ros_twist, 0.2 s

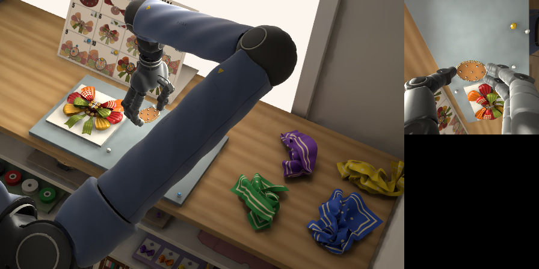R 699 -80 99, -1 0 -100, -93 36 1, 61, tips 0 -44 176, 15 39 178, -15 39 178. Camera -436 -730 1416, 63 27 -73, 47 -88 8

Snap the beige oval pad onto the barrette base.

twist: {linear: {x: -0.009, y: 0.124, z: 0.005}, angular: {x: -0.01, y: 0.01, z: 0.21}}
gripper: {position: 0.046}
thumb: {thumb_x: 0.000, thumb_y: 0.000, thumb_z: 0.000}
index: {index_x: 0.000, index_y: 0.000, index_z: 0.000}
middle: {middle_x: 0.000, middle_y: 0.000, middle_z: 0.000}
